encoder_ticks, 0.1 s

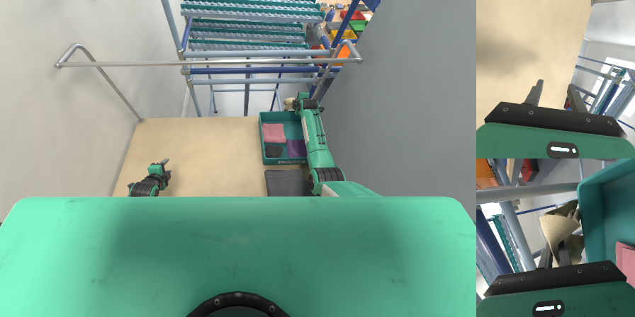R joints 33 9 -3 58 5 -36 95, 847 -343 171, 82 -7 -57, -57 5 -82, 13. L joints -29 18 3 121 7 -41 -77, 440 339 143, 79 2 -61, 61 1 79, 50. Torso joints 860. Base. Head 0 62. Camera 118 0 832, 47 0 -88, 0 -100 0
2427,2148,2016,2711,2102,1638,3128,13,1721,2253,2079,3430,2127,1587,1167,50,860,0,0,2048,2047,2754

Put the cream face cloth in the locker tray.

2399,2144,2022,2747,2077,1627,3159,9,1722,2252,2079,3428,2127,1588,1167,50,861,0,0,2048,2047,2753
